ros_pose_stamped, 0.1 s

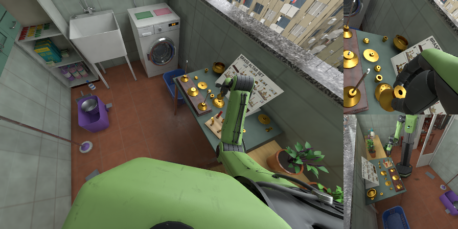R 594 -206 349, 3 -3 -100, 99 -13 3, 13, tips 15 33 124, 24 62 125, 6 61 125, -10 43 56. Base. Camera 114 12 884, 47 9 -88, 18 -98 0
pose: {position: {x: 0.5941, y: -0.2063, z: 0.3490}, orientation: {x: 0.751, y: 0.660, z: 0.001, w: 0.021}}
gripper: {position: 0.0133}
thumb: {thumb_x: 0.0153, thumb_y: 0.0331, thumb_z: 0.1238}
index: {index_x: 0.0240, index_y: 0.0620, index_z: 0.1252}
middle: {middle_x: 0.0059, middle_y: 0.0607, middle_z: 0.1247}
ring: {ring_x: -0.0099, ring_y: 0.0428, ring_z: 0.0555}
base: {forward: 0.0000, left: 0.0000, turn_left: 0.000}

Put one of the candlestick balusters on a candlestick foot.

pose: {position: {x: 0.6333, y: -0.1717, z: 0.3580}, orientation: {x: 0.711, y: 0.703, z: 0.005, w: 0.027}}
gripper: {position: 0.0005}
thumb: {thumb_x: 0.0172, thumb_y: 0.0504, thumb_z: 0.1180}
index: {index_x: 0.0220, index_y: 0.0512, index_z: 0.1214}
middle: {middle_x: 0.0058, middle_y: 0.0539, middle_z: 0.1219}
ring: {ring_x: -0.0098, ring_y: 0.0424, ring_z: 0.0558}
base: {forward: -0.0001, left: 0.0000, turn_left: 0.000}
